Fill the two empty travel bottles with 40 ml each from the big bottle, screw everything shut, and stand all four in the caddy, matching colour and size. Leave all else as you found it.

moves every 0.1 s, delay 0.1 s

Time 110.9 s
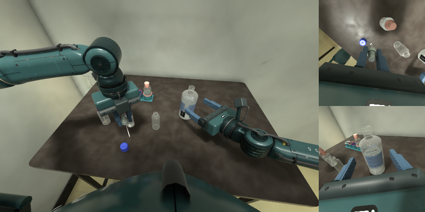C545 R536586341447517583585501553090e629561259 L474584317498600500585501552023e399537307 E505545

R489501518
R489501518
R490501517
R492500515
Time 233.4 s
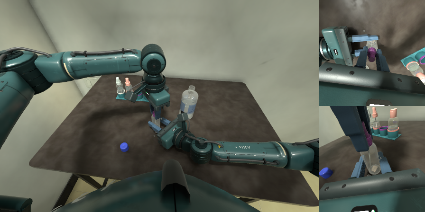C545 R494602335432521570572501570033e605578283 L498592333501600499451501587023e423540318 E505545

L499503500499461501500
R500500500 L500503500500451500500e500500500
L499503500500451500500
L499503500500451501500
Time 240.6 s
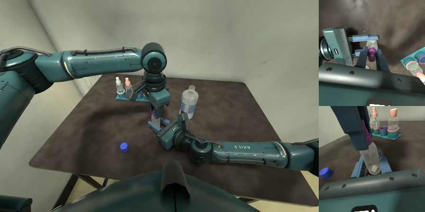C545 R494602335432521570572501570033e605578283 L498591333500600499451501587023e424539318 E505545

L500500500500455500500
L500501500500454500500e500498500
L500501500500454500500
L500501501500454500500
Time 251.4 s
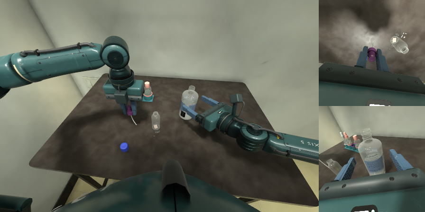C545 R534586345447517583585501553090e627560264 L476587329499600501599501489023e403539309 E505545

R489500515
R491501512
R493502509
hold
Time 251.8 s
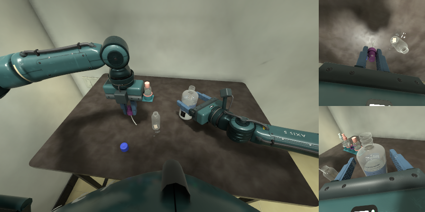C545 R529586351447517583584501554090e623562270 L476587329499600501599501489023e403539309 E505545

R499500502
hold
R500500500500500500460
R500500500500500500460
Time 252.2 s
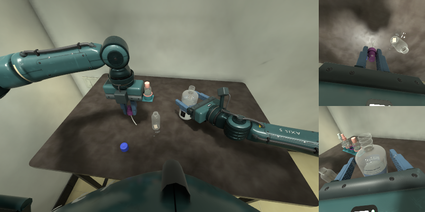C545 R529586353447517583585501553090e622562272 L476587329499600501599501489023e403539309 E505545

R500500500500500500460
hold
hold
R500500500500500500460
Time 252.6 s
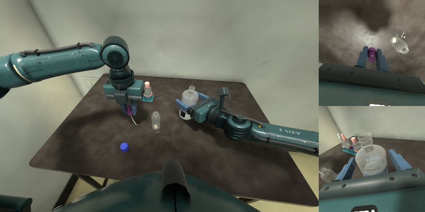C545 R529586353447517583585501553083e622562272 L476587329499600501599501489023e403539309 E505545

R500500500500500500460
R500500500500500500460
R500500500500500500490
R500500500500500500490
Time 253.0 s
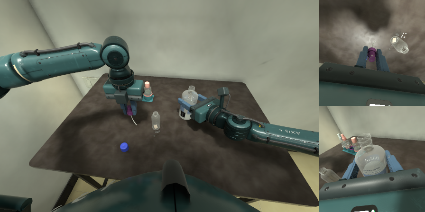C545 R529586353447517583585501553064e622562272 L476587329499600501599501489023e403539309 E505545

R500500500500500500490
hold
hold
hold
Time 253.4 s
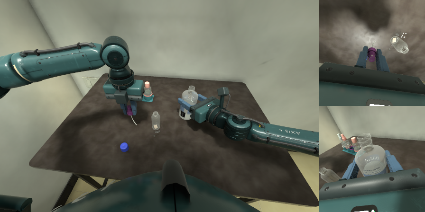C545 R529586353447517583585501553064e622562272 L476587329499600501599501489023e403539309 E505545

hold
hold
hold
hold
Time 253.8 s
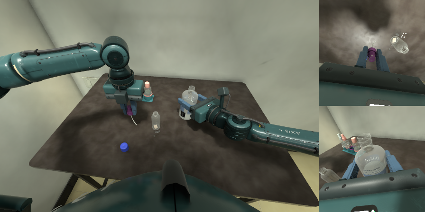C545 R529586353447517583585501553064e622562272 L476587329499600501599501489023e403539309 E505545

hold
hold
hold
hold
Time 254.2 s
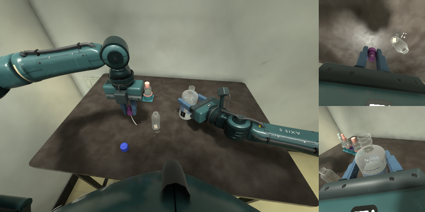C545 R529586353447517583585501553064e622562272 L476587329499600501599501489023e403539309 E505545

hold
hold
hold
hold
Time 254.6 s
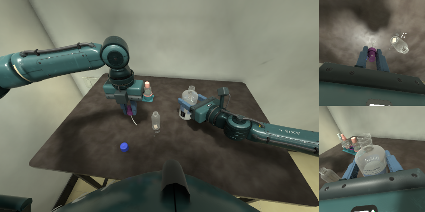C545 R529586353447517583585501553064e622562272 L476587329499600501599501489023e403539309 E505545

hold
hold
hold
hold
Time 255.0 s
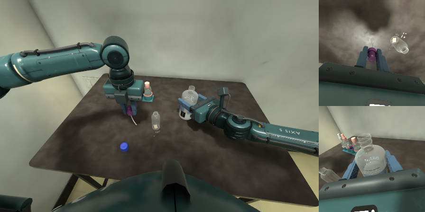C545 R529586353447517583585501553064e622562272 L476587329499600501599501489023e403539309 E505545

hold
hold
hold
hold
